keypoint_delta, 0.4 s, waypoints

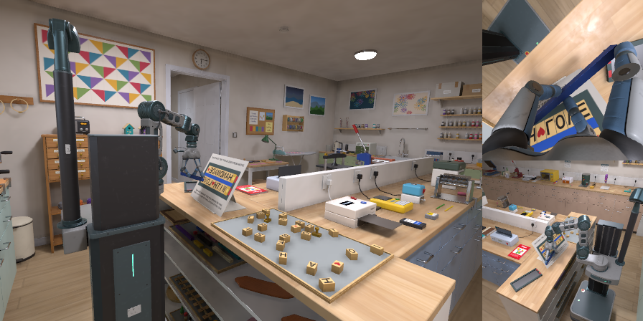R -285 267 1384, 0 100 0, 74 0 67, 11, tips 0 -16 157, 115 0 145, 0 14 157, -119 0 142. Base. Camera 417, 0 13 99, 100 -3 0

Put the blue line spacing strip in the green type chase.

R461522601505500513496500489t500501499i500500500m500497498r499500500 B500500500
